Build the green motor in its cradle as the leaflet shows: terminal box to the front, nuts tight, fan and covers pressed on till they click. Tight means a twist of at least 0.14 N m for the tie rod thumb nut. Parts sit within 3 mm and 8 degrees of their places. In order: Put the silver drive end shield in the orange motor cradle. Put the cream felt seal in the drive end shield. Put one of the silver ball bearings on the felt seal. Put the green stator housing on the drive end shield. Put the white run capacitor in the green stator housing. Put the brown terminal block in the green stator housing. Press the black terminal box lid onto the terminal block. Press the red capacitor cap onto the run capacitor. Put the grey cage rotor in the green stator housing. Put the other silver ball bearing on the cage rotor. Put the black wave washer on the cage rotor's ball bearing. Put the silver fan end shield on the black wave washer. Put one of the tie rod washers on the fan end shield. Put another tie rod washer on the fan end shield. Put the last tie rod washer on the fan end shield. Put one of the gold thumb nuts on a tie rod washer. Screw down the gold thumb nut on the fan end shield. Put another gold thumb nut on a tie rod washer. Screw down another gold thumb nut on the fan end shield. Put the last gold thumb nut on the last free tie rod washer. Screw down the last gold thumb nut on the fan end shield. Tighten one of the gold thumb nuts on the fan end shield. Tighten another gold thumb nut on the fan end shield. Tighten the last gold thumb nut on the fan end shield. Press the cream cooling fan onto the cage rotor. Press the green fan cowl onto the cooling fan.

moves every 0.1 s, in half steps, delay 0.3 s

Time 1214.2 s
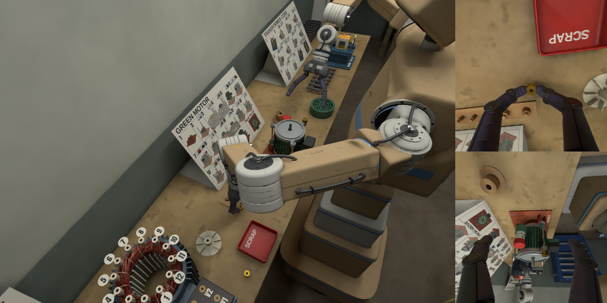C550 R563673461470584455583500444126t500425646i500574647e622595529 L493705363499600500444500417012t500515645i500486646e509606319

L518452530500480500500
L518452534500480500500e496472528
L518454534500480500500e498464532
L518452532500480498500e500458534
L518452532500480498500e502462530
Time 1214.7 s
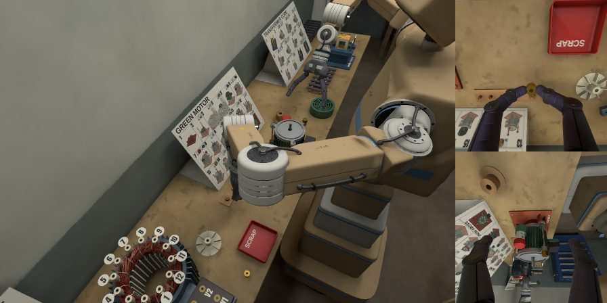C550 R563673461470584455583499444126t500425646i500574647e622595529 L496692369499600501456500410012t500515645i500486646e509599322

L516450532500480500500e504462530
L516452530500480500500e506462532
L516450532500480500500e508462532
L516450532500480498500e510460532
L518450532500480498500e512460532
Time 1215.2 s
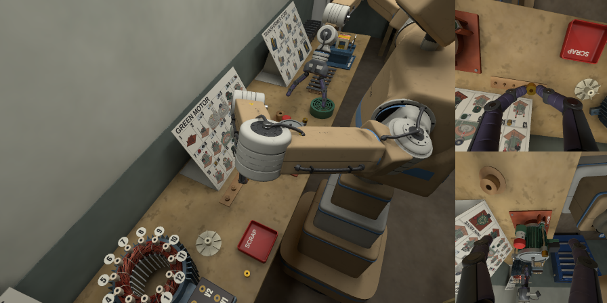C550 R563673461470584455583499444126t500425646i500574647e622595529 L500680377499600500473500404012t500515645i500486646e510588329

L521456536500478500500e510466534
L523466540500476500500
L523474544500474500500
L523482548500472498500e509484548
L527486550502472500500e513480552
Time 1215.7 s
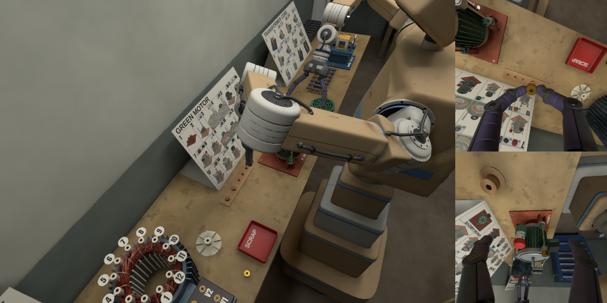C550 R563673461470584455583500444126t500425646i500574647e622595529 L504669385499600500490500400012t500515645i500486646e512580335

L529488550502470500500e511486550
L531490550502470500500e509496550
L529490550500470500500
L527488550500470500500
L527486554502470500500
